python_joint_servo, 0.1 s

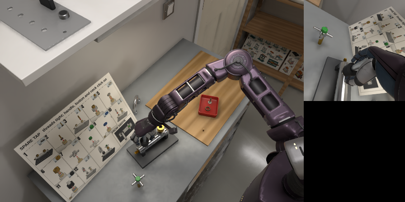R joints 112 23 -125 99 -85 27 -160, 517 26 99, 0 0 -100, 57 82 0, 41, tips 13 12 104, 20 66 105, 5 66 105, -8 34 55, -18 33 50. Torso joints 692. Base. Camera 193 365 965, 39 -47 -79, -78 -63 -1
arm.servo_j([1.960, 0.408, -2.179, 1.735, -1.490, 0.467, -2.791])
arm.gripper.move(0.041)
arm.move_thumb(0.013, 0.012, 0.104)
arm.move_index(0.020, 0.066, 0.105)
arm.move_middle(0.005, 0.066, 0.105)
arm.move_ring(-0.008, 0.034, 0.055)
arm.move_little(-0.018, 0.033, 0.050)
torso.move(0.692)
base.move(0.000, 0.000, 0.000)

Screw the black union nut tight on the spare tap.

arm.servo_j([1.956, 0.407, -2.178, 1.731, -1.487, 0.468, -2.797])
arm.move_index(0.020, 0.067, 0.105)
arm.move_middle(0.005, 0.067, 0.105)
arm.move_ring(-0.009, 0.034, 0.055)
arm.move_little(-0.018, 0.033, 0.051)
